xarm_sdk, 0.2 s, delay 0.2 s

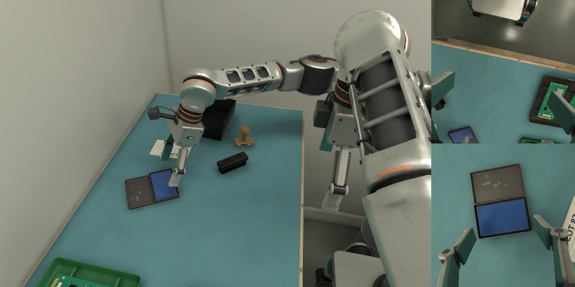R 793 -41 70, 32 19 -93, 53 -85 1, 95. L 410 83 259, 0 0 -100, 0 100 0, 144. Camera 531 525 702, 17 -73 -66, -98 -22 0
right.set_servo_cartesian([792.8, -41.3, 69.9, 179.6, -21.8, 32.3])
right.set_gripper_position(563)
left.set_servo_cartesian([410.4, 83.3, 258.8, -179.9, -0.1, -179.8])
left.set_gripper_position(850)

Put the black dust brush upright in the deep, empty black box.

right.set_servo_cartesian([695.2, -106.3, 85.9, 179.7, 4.0, 38.9])
right.set_gripper_position(349)
left.set_servo_cartesian([410.5, 83.1, 258.6, -179.9, -0.1, -179.8])
